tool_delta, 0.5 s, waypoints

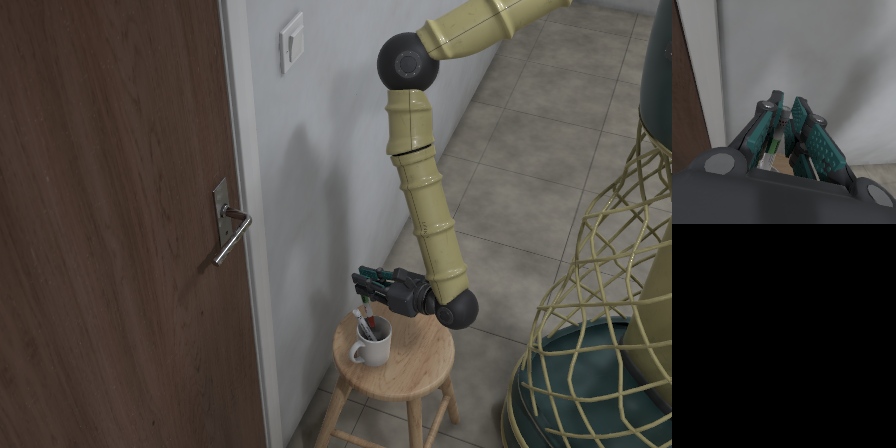R 63 1272 1168, -76 30 58, 60 -1 80, 14. Camera 1964, 0 69 73, 100 0 0

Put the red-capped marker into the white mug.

R502490493498513502486
